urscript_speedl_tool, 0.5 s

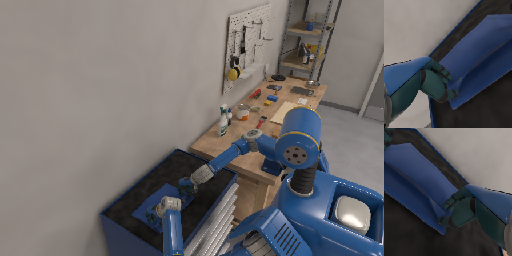R -19 1067 1023, 0 100 0, -82 0 57, 28, tips 15 25 125, 21 66 127, 4 69 126. L -152 1066 844, 0 100 0, 82 0 -57, 31, tips 15 -22 124, 21 -68 127, 4 -69 127. Base. Camera 2059, 1 53 85, 100 -2 0

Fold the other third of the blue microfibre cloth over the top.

speedl(in_tool([0.000, 0.033, -0.009, 0.00, 0.00, 0.00]), a=5) # right
rq_move(127) # right
set_thumb([0.000, 0.000, 0.000]) # right
set_index([0.000, 0.000, -0.003]) # right
set_middle([0.000, 0.002, -0.001]) # right
speedl(in_tool([0.000, -0.033, -0.009, 0.00, 0.00, 0.00]), a=5) # left
rq_move(128) # left
set_thumb([0.000, 0.000, 0.000]) # left
set_index([0.001, -0.007, -0.002]) # left
set_middle([-0.001, -0.003, -0.001]) # left
set_base([0.000, 0.000, 0.000])
